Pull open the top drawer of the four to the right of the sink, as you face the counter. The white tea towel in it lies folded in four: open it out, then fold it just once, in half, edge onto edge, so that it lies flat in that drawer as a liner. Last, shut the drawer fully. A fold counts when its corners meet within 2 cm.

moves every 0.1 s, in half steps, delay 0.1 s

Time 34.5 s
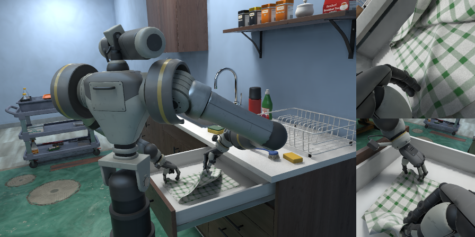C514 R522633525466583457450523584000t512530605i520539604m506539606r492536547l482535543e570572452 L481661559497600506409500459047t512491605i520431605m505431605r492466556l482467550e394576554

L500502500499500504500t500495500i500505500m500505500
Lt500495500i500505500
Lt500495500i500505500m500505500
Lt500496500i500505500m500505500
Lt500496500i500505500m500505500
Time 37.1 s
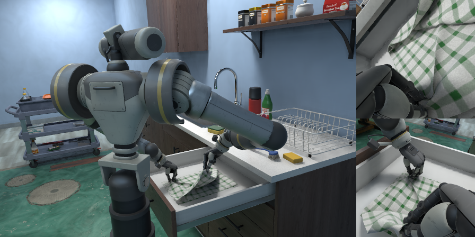C514 R522633525466583457450522584000t512530605i520539604m506539606r492536547l482535543e570572452 L481661558496600505409498459000t512470606i520458605m507457606r492467552l483467547e395575555

L503470502r500500498l500500498
L507458505r500500498
L506454502r500500498l500499498
L506456502r500499498
L505464503
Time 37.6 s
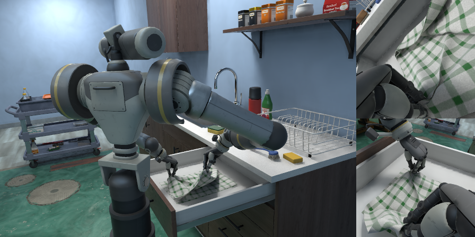C514 R522633525466583457450522584000t512530605i520539604m506539606r492536547l482535543e570572452 L482651559496600505409498459000t512470606i521459605m506457606r492467549l482466544e394568558

L503480502499500502500r500499499l500499499
L500494500r500499499
hold
hold
Lr499499499
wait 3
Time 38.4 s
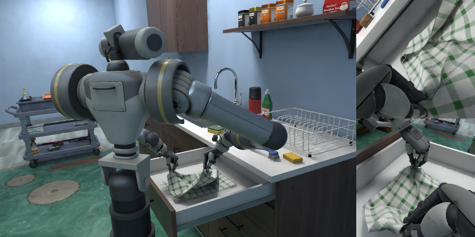C514 R522633525466583457450523584000t512530605i520539604m506539606r492536547l482535543e570572452 L482648559495600505409497459000t512470606i521459605m506457606r491464547l482465543e394567559

Lr500499500
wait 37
L498514499
L494530498501500498500
L493536495
L494536498501500498500
L495534497e504518491
